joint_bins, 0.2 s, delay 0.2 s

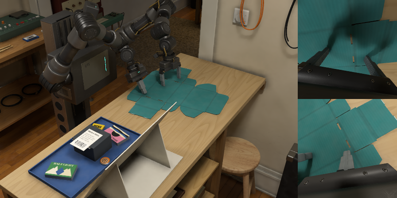R joints 149 -10 -116 117 -54 14 -139, 454 10 868, 51 -6 -86, -14 -99 -1, 0. L joints 135 26 -118 110 -66 28 159, 509 189 866, 14 -3 -99, 23 97 0, 110. Torso joints 456. Base. Camera 1380 -1246 1879, -48 67 -56, 82 57 -1

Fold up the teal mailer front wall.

128 128 128 129 128 128 129 0 128 128 128 128 128 128 128 255 128 128 128 128
